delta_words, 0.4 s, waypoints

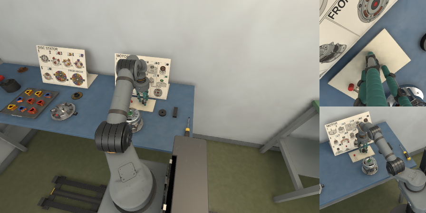R -118 786 729, 0 100 0, 98 0 -20, 46. Base. Camera 816, 0 76 65, 100 0 0

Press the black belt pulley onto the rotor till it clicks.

R down 6 away 1 tipaway 0 B501500500
